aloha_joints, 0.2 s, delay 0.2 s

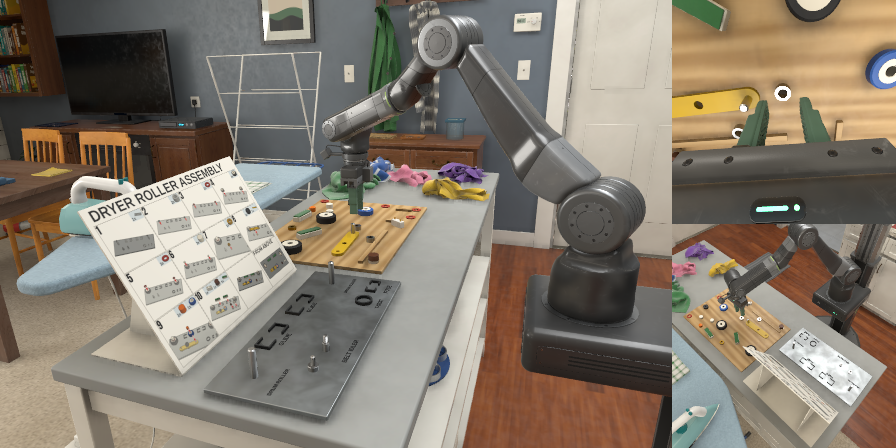R joints 21 53 60 0 67 -21, 622 -282 74, 0 1 -100, 0 -100 -1, 34. Torso joints 430. Base. Camera 179 957 484, 36 -87 -33, -93 -37 -4
[0.363, 0.926, 1.055, 0.005, 1.161, -0.366, 0.31, 0.430, 0.000, 0.000, 0.000]

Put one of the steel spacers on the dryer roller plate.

[0.361, 0.934, 1.063, 0.002, 1.141, -0.363, 0.31, 0.430, 0.000, 0.000, 0.000]
